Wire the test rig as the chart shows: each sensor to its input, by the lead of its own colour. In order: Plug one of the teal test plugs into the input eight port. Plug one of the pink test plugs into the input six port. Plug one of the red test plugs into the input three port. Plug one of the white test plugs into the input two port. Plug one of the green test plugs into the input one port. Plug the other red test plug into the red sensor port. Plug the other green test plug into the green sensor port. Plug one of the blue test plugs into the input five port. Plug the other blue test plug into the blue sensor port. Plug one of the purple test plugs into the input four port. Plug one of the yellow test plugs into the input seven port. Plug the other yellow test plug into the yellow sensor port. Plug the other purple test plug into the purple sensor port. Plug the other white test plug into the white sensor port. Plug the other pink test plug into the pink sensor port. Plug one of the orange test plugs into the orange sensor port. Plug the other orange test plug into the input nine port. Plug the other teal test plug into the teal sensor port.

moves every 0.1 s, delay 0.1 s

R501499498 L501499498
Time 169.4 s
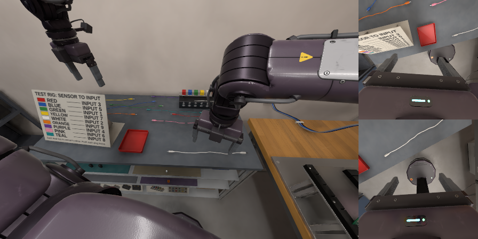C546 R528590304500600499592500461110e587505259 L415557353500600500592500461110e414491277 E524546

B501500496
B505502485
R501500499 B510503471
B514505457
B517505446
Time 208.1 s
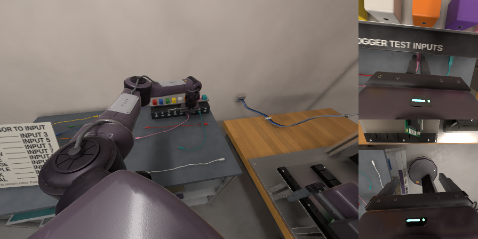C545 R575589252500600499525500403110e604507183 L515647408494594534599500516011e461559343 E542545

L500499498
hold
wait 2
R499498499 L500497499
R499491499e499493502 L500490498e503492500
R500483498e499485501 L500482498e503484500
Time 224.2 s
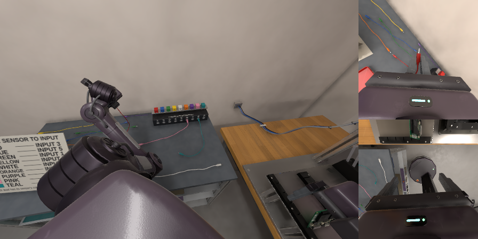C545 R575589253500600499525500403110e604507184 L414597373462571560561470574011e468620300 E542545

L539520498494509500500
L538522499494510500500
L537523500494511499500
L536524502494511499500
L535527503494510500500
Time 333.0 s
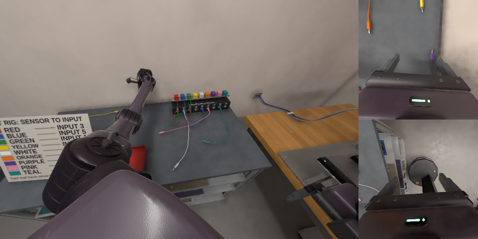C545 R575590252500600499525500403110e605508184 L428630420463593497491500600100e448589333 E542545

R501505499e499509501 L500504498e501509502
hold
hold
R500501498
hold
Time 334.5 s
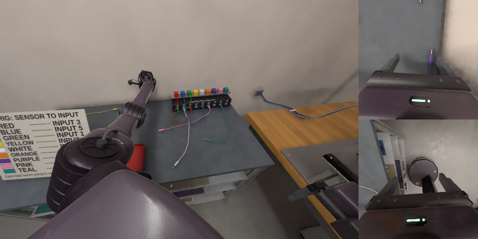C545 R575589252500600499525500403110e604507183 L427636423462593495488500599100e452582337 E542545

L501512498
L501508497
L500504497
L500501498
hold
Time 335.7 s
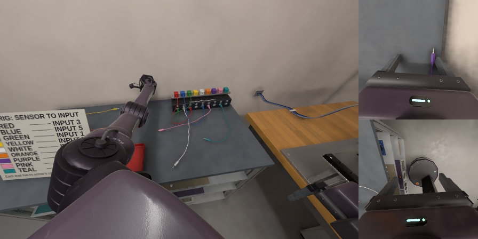C545 R575589252500600499525500403110e604507183 L428641424462593496488500599088e454582337 E542545

L499499497500500500460
L500498497500500500460
L500498497500500500460
L500499498500500500470
hold
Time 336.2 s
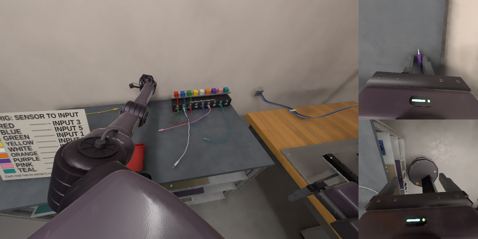C545 R575589252500600499525500403110e604507183 L427641424462593496488500599016e454581337 E542545

hold
hold
hold
L500498498
R500496499e500496502 L500495498e500497500
R500491498e500491502 L500490497e500491500
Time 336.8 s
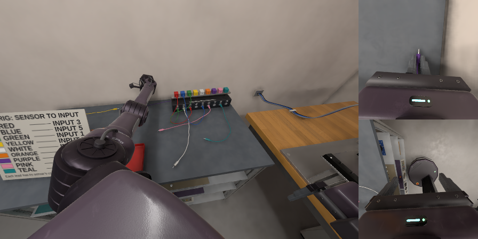C545 R575589252500600499525500403110e604507183 L427641424462593495488500599010e455581338 E542545

R499485498e500485502 L500484497e501484501
R499481498e500481502 L500479497e502480501
R500476498e499479502 L500474497e501479501
R500475498e499479501 L500474497e500479500
R500478499e500479502 L500477497e501478501
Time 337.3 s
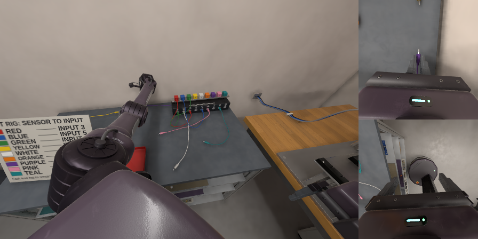C545 R575587252500600499525500403110e604507183 L427639424463593496488500599010e454582337 E542545

R500480499e500479503 L500479498e502477501
R501480498e500480503 L501479498e502478501
R501481498e501481503 L500480497e502479501
R500480498e500480503 L500479497e502479501
R499481498e500480503 L500479497e502478501
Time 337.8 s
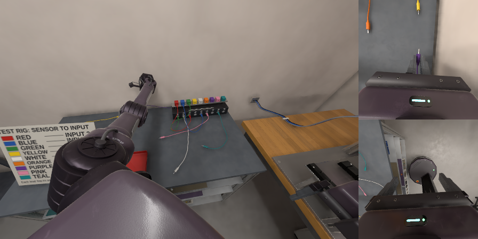C545 R575587252500600499525500403110e604506183 L427639424462593495488500599010e454581337 E542545

R500480499e500480503 L500479497e501478501
R500479499e500480503 L500478497e501478501
R500480498e500480503 L500479498e502478501
R500481498e500480503 L500480498e502478501
R500481498e500480503 L500480497e502479501
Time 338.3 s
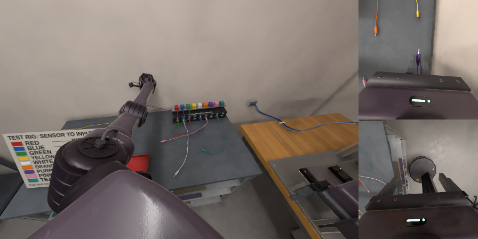C545 R575587252500600499525499403110e604507183 L427639424462593495488500599010e454582337 E542545

R500480498e500480503 L500479497e502479501
R500481498e500480503 L500479497e502478501
R500481498e501480503 L500479497e502478501
R500481498e501480503 L500479497e502478501
R500483498e501480504 L500482497e503478501
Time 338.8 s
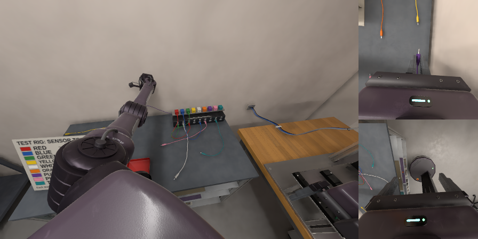C545 R575587252500600499525500403110e604506183 L427640424462593495488500599010e454582337 E542545

R500488498e502483504 L501487497e503479502
R500494498 L501493497e503487501
hold
hold
hold
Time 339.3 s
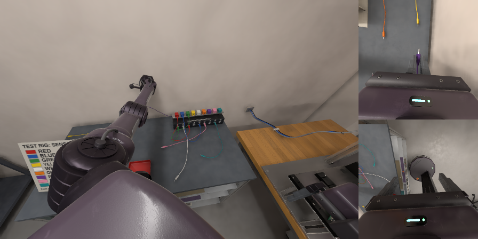C545 R575589252500600499525499403110e604507183 L428642424462593495488500599010e454581337 E542545

L499497497
hold
hold
hold
hold
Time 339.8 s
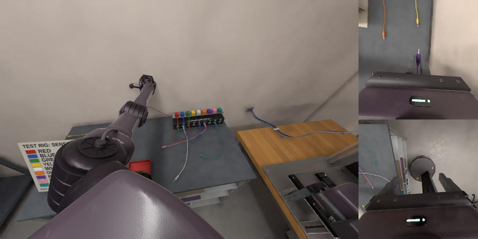C545 R575589252500600499525500403110e604507183 L427641424462593495488500599010e454582337 E542545

hold
L499495497501501501500
L497492496501502502500
L493487495502504504500
L491481494503506507500
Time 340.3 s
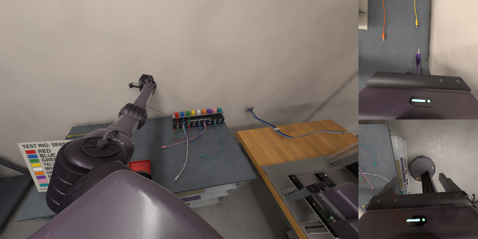C545 R575589252500600499525500403110e604507183 L426640423460592497490499600010e453584336 E542545

L488475493504508509500
L487470493505509510500
L488469493505510510500
L490471492504510509500
L492473491502511509500
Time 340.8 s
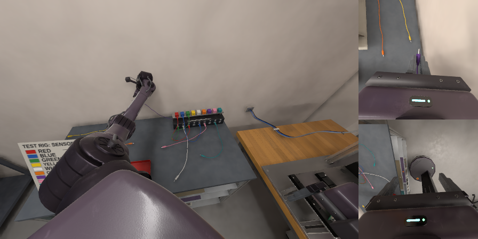C545 R575589252500600499525500403110e605507183 L420625421446583513509490599010e440593328 E542545

L494474491502512508500
L497475491502512508500
L498476491501512507500
L499477490500513507500
L501478490500514507500
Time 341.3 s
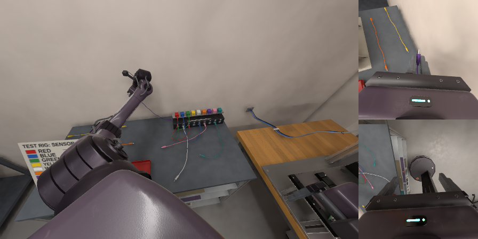C545 R575589252500600499525500403110e605507183 L418612417439574529533490594010e427594321 E542545

L502479490500514507500
L501479490501513507500
L501479490501513506500
L501480490501513506500
L501482491501511506500
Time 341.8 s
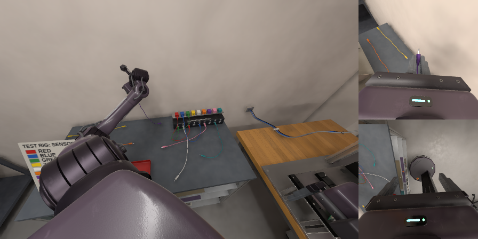C545 R575589252500600499525500403110e605507184 L419600412441565548560495580010e416594311 E542545

L501484492501509505500
L501489494501507503500
L501494496501504501500
L500496498
hold
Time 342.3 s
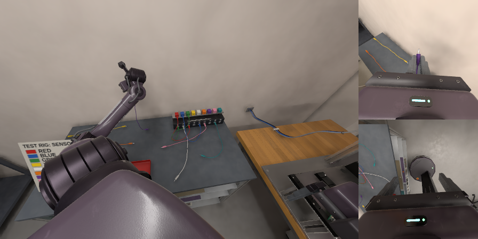C545 R575589252500600499525500403110e605507184 L420595410444562555568497573010e415596308 E542545

L500499498500500501500
hold
hold
hold
hold
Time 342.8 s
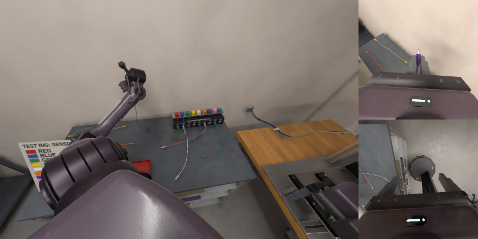C545 R575589252500600499525500403110e605507184 L420595410443561555568498573010e414595308 E542545

L502499494500501500500
L505501489501502500500
L511502481501504501500
L516503473501505502500
L520504465502507502500
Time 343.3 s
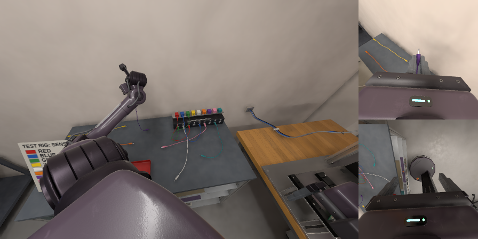C545 R575589252500600499525500403110e605507183 L423596404445560558572498570010e412596304 E542545

L523506460503508503500
L526507459502509503500
L529509462501509502500
L534514470499508501500
L539519479497507500500
